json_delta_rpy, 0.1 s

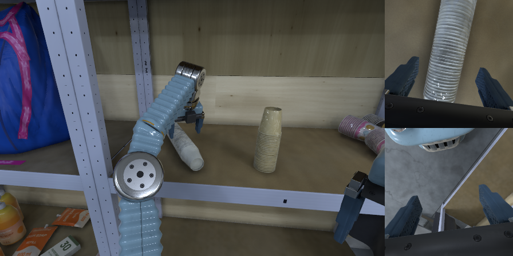R 309 47 145, 0 0 -100, 0 100 0, 94. L 418 610 97, 14 34 -93, 95 -29 4, 94. Camera 30 75 368, 58 73 -36, 78 -62 0

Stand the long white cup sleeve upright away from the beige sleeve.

{"left": {"position": {"x": 0.6, "y": 1.1, "z": -0.3}, "rotation": {"roll": 0.2, "pitch": 0.4, "yaw": -0.3}}}
